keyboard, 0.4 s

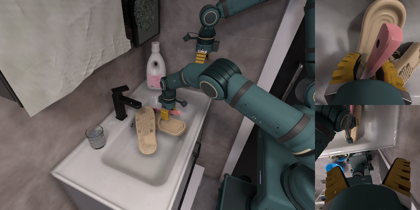R 192 335 715, 0 100 0, 42 0 91, 87. L 48 615 699, 1 100 -1, -62 0 -79, 32. Camera 613, -1 62 79, 100 2 0

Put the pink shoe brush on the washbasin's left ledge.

L> a8 r9 w4 k5 e1 l6 x2
